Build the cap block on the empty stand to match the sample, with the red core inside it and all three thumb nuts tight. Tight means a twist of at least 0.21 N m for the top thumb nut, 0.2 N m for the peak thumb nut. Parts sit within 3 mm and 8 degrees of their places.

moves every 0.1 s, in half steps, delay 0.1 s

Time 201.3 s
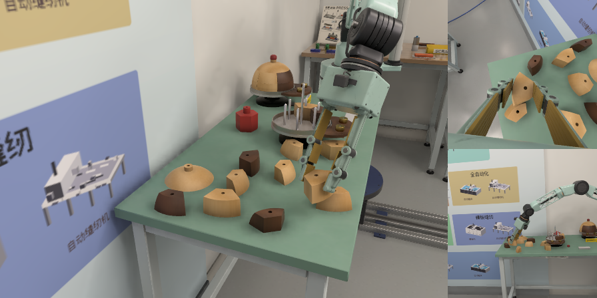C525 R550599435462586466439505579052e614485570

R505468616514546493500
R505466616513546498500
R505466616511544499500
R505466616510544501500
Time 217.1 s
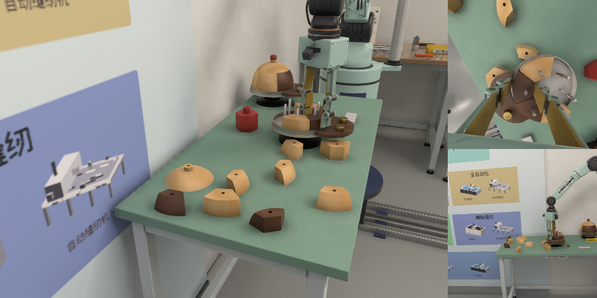C525 R569599522499600500441500581059e608441606

R500446500
R500418500
R501408498503506500500
R504420495503514500500
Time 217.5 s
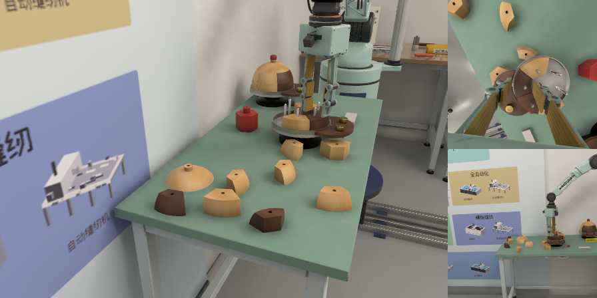C525 R569588522499600499441500581059e610436611

R508454488504526501500
R513488482507540504500
R517516475509550505533
R518530473509556505500
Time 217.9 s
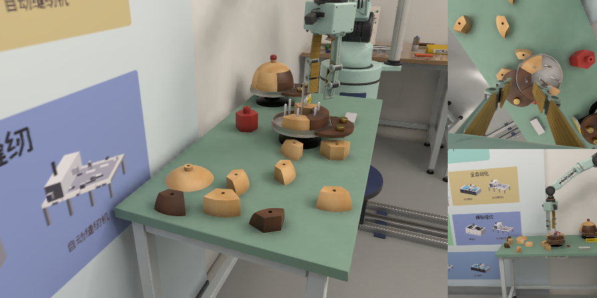C525 R570576520498600502458498591059e613434613

R518532473508556507500
R517532475506556508500
R520528475506556511500
R518528473506554511500
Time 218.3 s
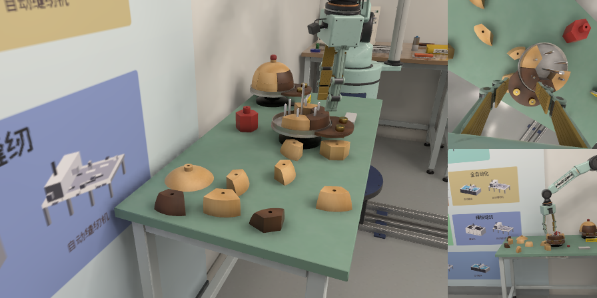C525 R574582514496599510501490600082e615442603

R520530475505554510500
R517530475504556511500
R517530475504554514500
R518532476504554514500
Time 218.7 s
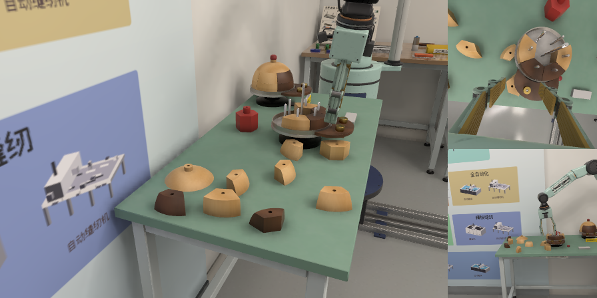C525 R578588508493598516544488589092e617450593

R520532475502554515500
R517532475501552517500
R517540478502550515500
R516548479502544515500
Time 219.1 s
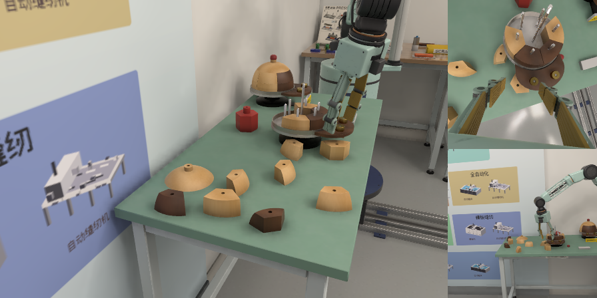C525 R582595503490597523577493563092e619460584

R510550482501532511500
R506540490499520507500
R503524497499510504500
hold
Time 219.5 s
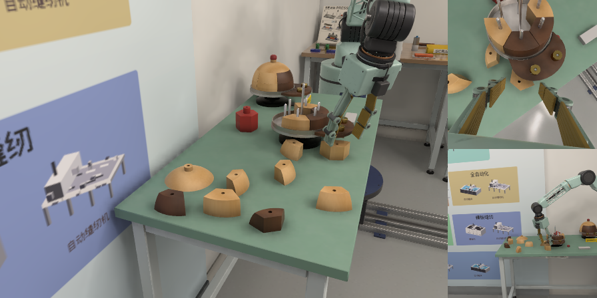C525 R584605499489595528592499540092e621469577

hold
hold
hold
R499512502
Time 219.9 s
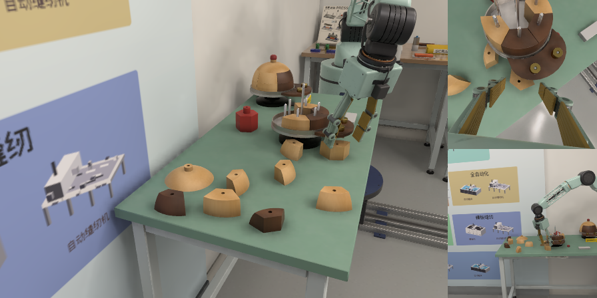C525 R585606499488595527592500539092e621470577

R499522502
R499522502
R497514503
R496514505
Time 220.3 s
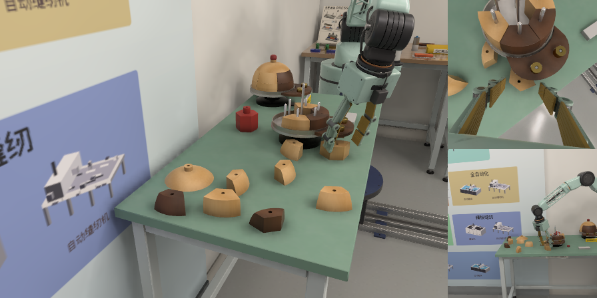C525 R585610500488595528592500539092e621471576

R498522506
R498524506
R496522507
R498518506
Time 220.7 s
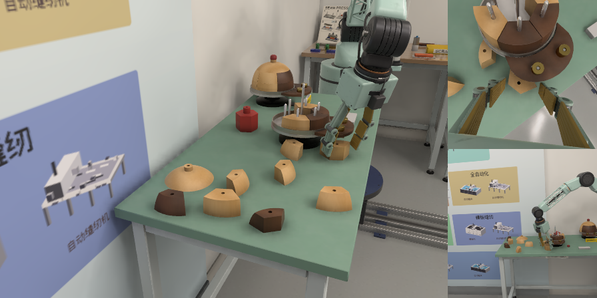C525 R584614501488595527592500539092e620472575

R499514504
R499510502
R499506502
hold
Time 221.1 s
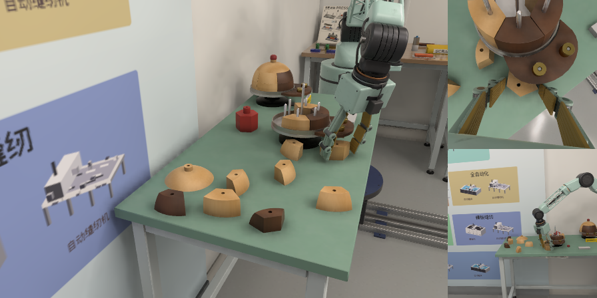C525 R583618502488595527592500539092e619473575

R500500500500500500460
R500500500500500500460
R500500500500500500460
R500500500500500500460
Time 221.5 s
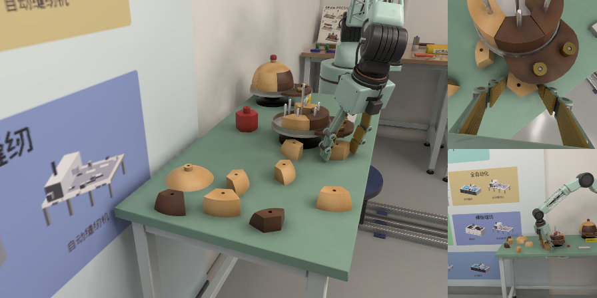C525 R583618502488595527592500539087e619473575

R500500500500500500460
R500500500500500500490
R500500500500500500490
R500500500500500500490
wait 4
R498498499
R497496495
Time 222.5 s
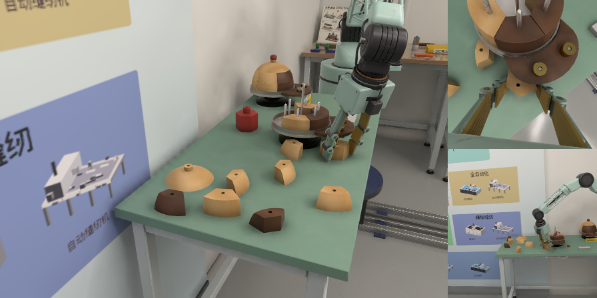C525 R583618502488595527592500539075e619474575

R492496482
R487498473
R485500466
R483498461
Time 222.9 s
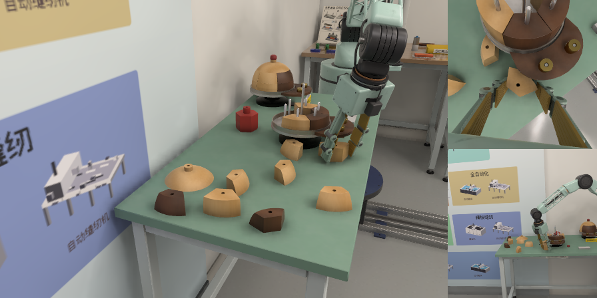C525 R581617497489595528592499539075e618476573

R480500459
R480502459
R485502466
R488502474
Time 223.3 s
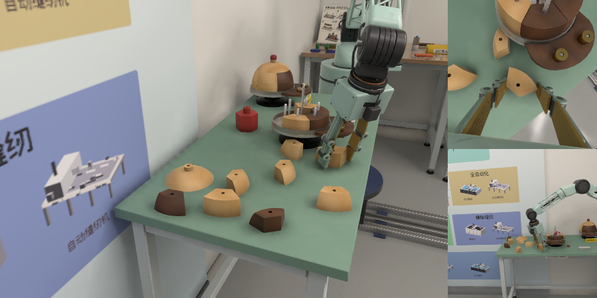C525 R577617489489595528592499539075e616486569

R493502483
R498504493
hold
R500500500
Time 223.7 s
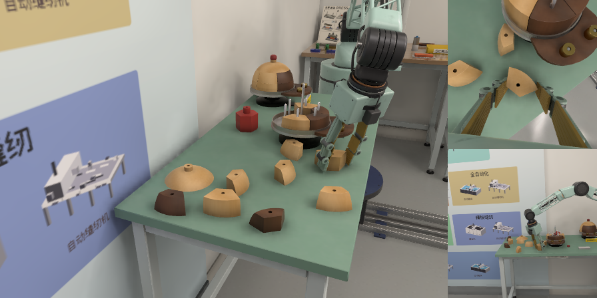C525 R576618486488595528592500539075e615490567

hold
hold
R500500500500500500510
R500500500500500500507
hold
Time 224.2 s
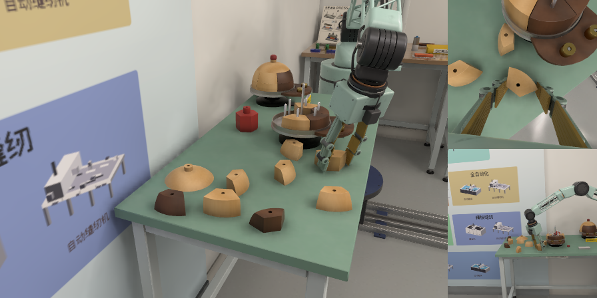C525 R576618486488596527592500539076e615490567

hold
R500494497
R501484496
R505468491
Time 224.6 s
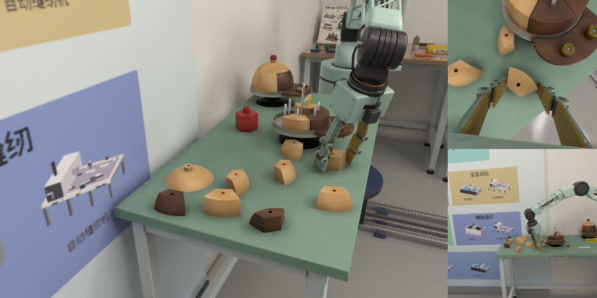C525 R576617485488596527592500539083e615490567

R506450487
R506450487500498500500
R502462494500496497500
R497474500500486494488
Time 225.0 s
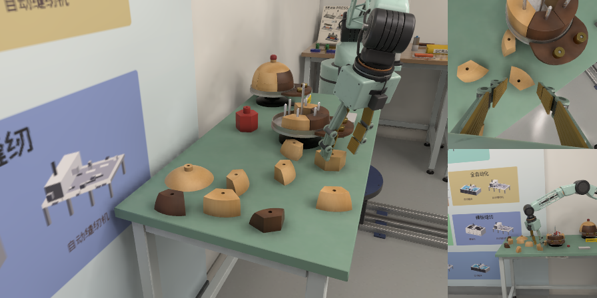C525 R577607483488596527592500540083e617487568

R493476508496472489500
R493478508493460486500
R492482509490452484500
R493490508489448482500
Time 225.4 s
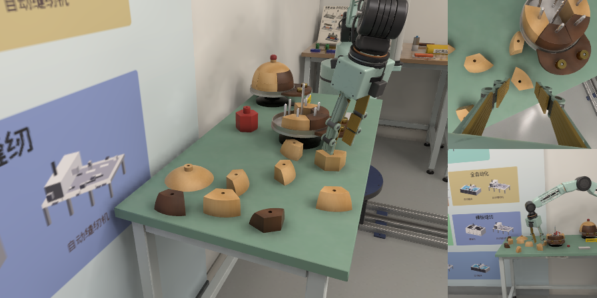C525 R576602484490597521579495561071e616480572

R492490509489448485500
R491490508488448487500
R492490509488448487500
R492490509486450488500
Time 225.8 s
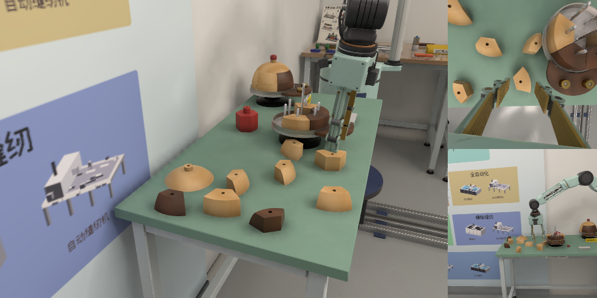C525 R574601486495599510547494588071e613470579

R493496508488452489500
R493502508490462494500
R496508505493476496500
R499506502497488497500
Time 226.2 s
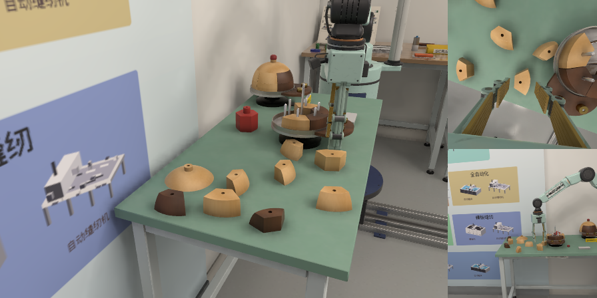C525 R573600487499600501516500599071e610462585

hold
R500502500500500500500
hold
hold
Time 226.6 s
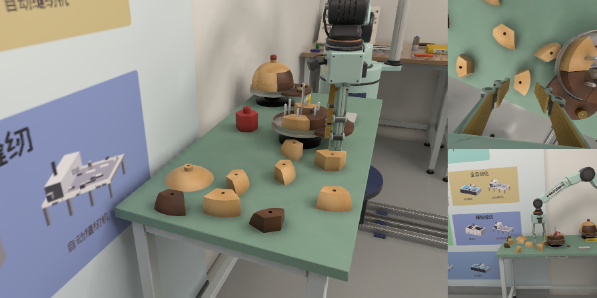C525 R573601488500600500512500599071e610462586

R500514500
R500530500
R500546500
R500550500
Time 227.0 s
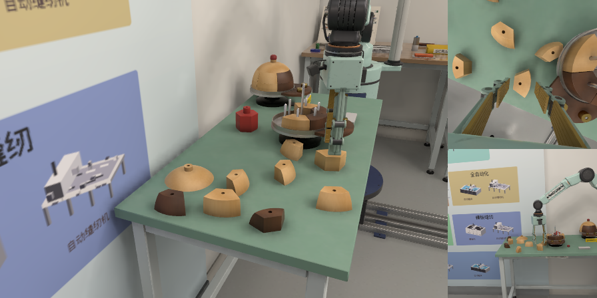C525 R573606488500600500512500599071e609463585

R500542500
R500528500
R500510500
R500504500
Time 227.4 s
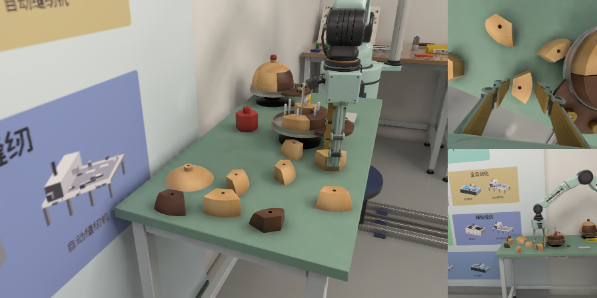C525 R573613488500600500512500599071e608468582

hold
hold
R500500500
R500500500500500500460
R500500500500500500460
